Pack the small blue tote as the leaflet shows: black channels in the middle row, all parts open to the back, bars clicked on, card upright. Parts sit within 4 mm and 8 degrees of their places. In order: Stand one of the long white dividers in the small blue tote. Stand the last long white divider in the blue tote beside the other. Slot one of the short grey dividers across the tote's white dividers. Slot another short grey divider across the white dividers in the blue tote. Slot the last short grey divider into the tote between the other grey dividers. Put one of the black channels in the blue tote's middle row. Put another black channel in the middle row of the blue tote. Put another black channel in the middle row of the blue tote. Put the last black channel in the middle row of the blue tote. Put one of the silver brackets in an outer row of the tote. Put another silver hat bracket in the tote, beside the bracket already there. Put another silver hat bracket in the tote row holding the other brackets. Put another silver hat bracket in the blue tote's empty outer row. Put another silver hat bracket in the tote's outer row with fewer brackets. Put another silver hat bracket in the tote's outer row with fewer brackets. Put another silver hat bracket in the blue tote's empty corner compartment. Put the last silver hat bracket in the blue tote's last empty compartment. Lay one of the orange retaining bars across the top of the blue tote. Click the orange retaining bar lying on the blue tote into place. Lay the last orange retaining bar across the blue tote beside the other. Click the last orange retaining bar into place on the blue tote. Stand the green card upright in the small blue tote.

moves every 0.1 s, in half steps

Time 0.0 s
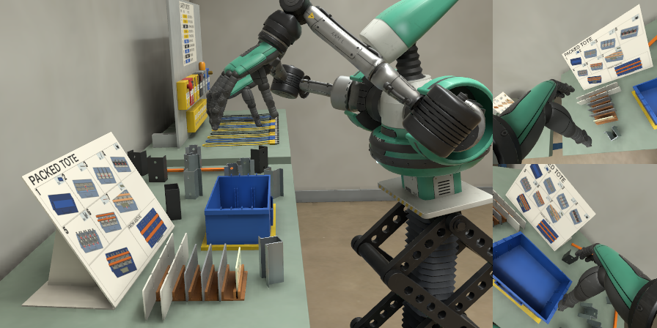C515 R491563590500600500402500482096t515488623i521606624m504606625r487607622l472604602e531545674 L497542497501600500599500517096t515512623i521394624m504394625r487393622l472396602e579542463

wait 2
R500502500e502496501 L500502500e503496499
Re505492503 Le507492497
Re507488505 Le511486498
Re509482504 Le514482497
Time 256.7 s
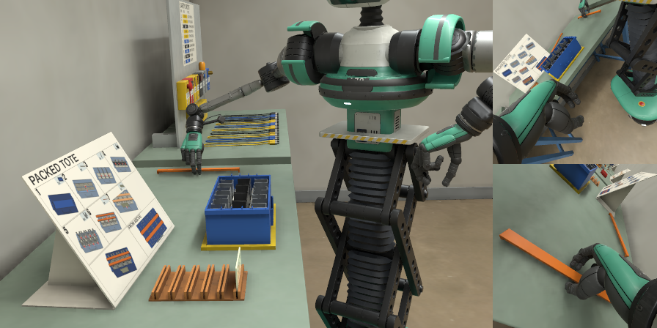C515 R450626711500600500495500400034t515522625i524571625m506571625r490541566l479539560e522545727 L602587526499600504588503452024t515472624i524434625m506434625r490460566l479461559e690523553

R500498500t500506500i500496500m500496500
R500492500
R500492500t500506500i500496500m500496500
R500494500t500505500i500496500m500496500
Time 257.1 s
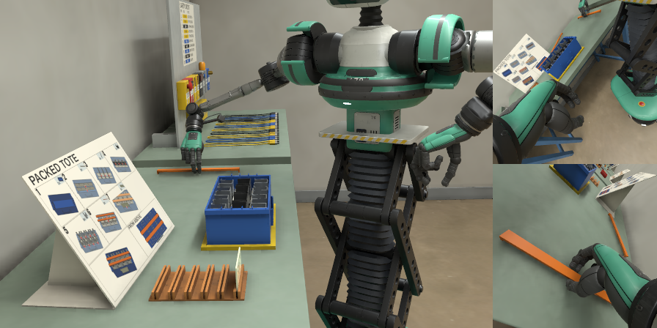C515 R449625711500600500494500400024t515528625i524567625m506567625r490541566l479539560e523545727 L602587526499600504588503452024t515472624i524434625m506434625r490460566l479461559e690523553

Rt500505500i500496500m500496500
Rt500505500i500496500m500496500
Rt500505500i500496500m500496500
Rt500500499i500495500m500501500
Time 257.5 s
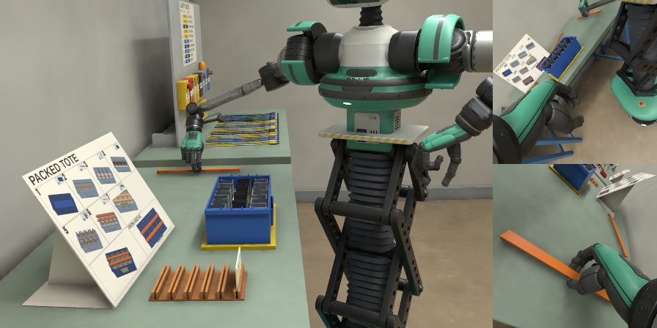C515 R449624711500600500494500400017t515531625i524563626m506564626r490541566l479539560e523544727 L602587526499600504588503452024t515472624i524434625m506434625r490460566l479461559e690523553

Rt501506498i499498499m500498499r500500499
Rt501513496i499496498m500495498r500500497l500501498
Rt502519494i499494497m500493497l501500497
Rt502516495i499493498r500500497l501500497
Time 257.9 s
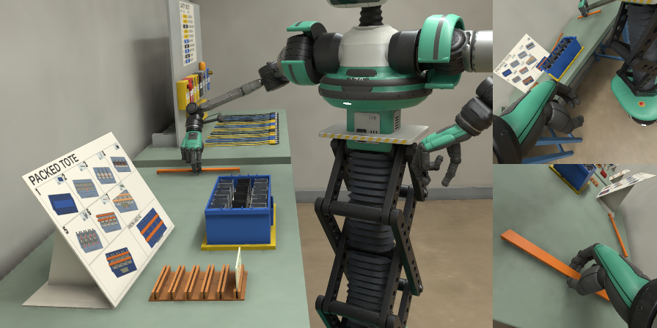C515 R449625711500600500494500400015t515533624i524563625m506564625r490541563l479539557e523544727 L602587526499600504588503452024t515472624i524434625m506434625r490460566l479461559e690523553

Rm500493497r500500497l501501497
R500496500r500500497l501500497
R500486500r500500497l500500498
R500472500r500500497l500500498
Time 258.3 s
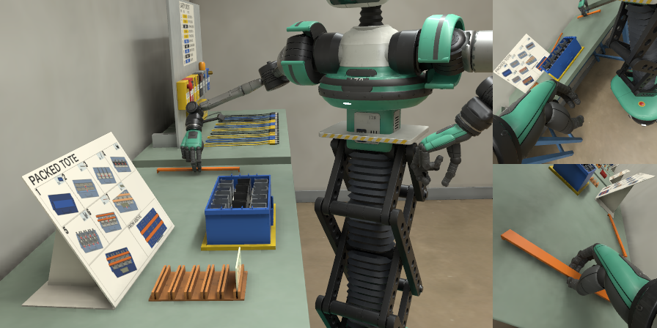C515 R449623711500600500494500400015t515533624i524563625m507564625r490540560l479539554e523544727 L602587526499600504588503452024t515472624i524434625m506434625r490460566l479461559e690523553

R500460500
R502454501r500501497l500501498
R500458500
R500468500
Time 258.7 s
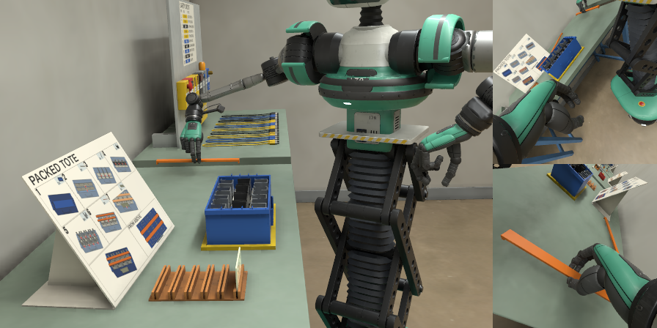C515 R450615711500600500494500400015t515533624i524563625m507564625r491541557l479540552e525540729 L602587526499600504588503452024t515472624i524434625m506434625r490460566l479461559e690523553

Rr499501499l500501499
R500494500
hold
hold
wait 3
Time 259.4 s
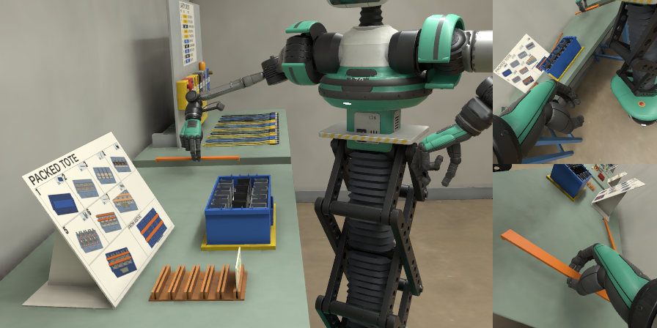C515 R450613711500600500494500400015t515533624i524563625m507564625r490542556l478541551e525540729 L602587526499600504588503452024t515472624i524434625m506434625r490460566l479461559e690523553

R500476500
R500448500
R499418497
R501402488
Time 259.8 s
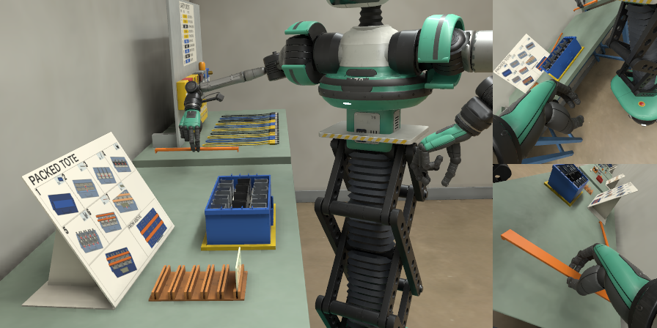C515 R449602711500600500494500400015t515533624i524563625m507564625r490542556l478541551e527536730 L602587526499600504588503452024t515472624i524434625m506434625r490460566l479461559e690523553

R501408460500502500500
R504428427500506500500
R506460400498508499500
R505484387498508499500
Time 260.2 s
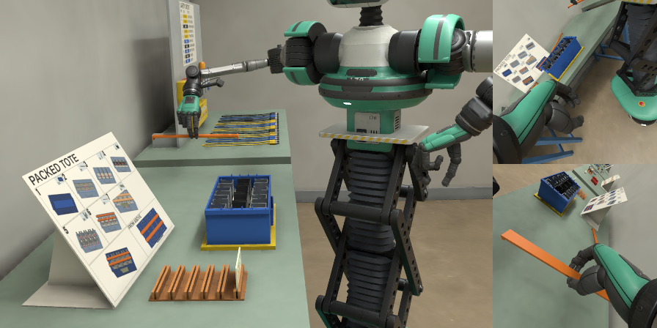C515 R451590696500600500491500400015t515533624i524563625m507564625r490542556l478541551e530530732 L602587526499600504588503452024t515472624i524434625m506434625r490460566l479461559e690523553

R505498380497508501500
R505502380499508502500
R506502381499510502500t501514496r500501499l500501500
R509500380498512499500
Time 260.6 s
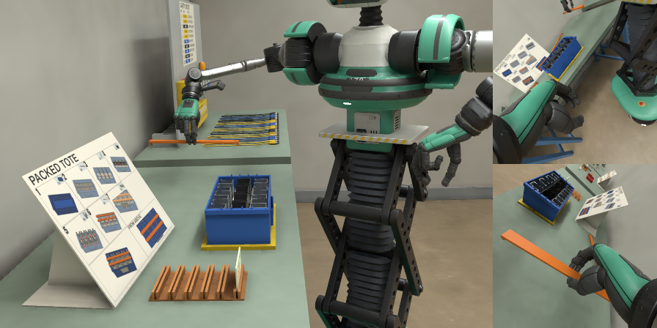C515 R452590672500600500484500401015t515533624i524563625m507564625r490542556l478542551e527529731 L602587526499600504588503452024t515472624i524434625m506434625r490460566l479461559e690523553

R514500381497514501500
R515500382499516502500
R518500381499518502500
R520500383497522501500e445480482
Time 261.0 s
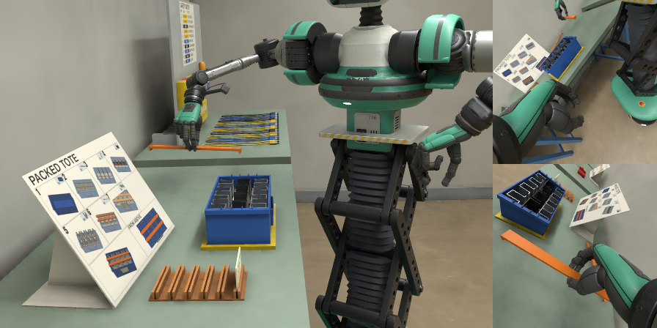C515 R455590648500600500473500404015t515533624i524563625m507563625r490543556l478542551e519524730 L602587526499600504588503452024t515472624i524434625m506434625r490460566l479461559e690523553

R522500382497524501500e440482478
R525498382497526501500e431486470
R531500383499528502500e426494464
R536500387499532502500e421506453
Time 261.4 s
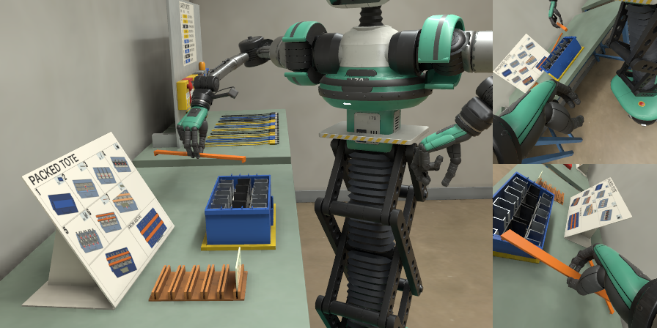C515 R461591625501600499456500410015t515533624i524563625m507563625r490543556l478542551e505522724 L602587526499600504588503452024t515472624i524434625m506434625r490460566l479461559e690523553

R542500388499538502500e414516441
R547500389497544501500e405518426
R555500392497550501500
R559498395497556501500
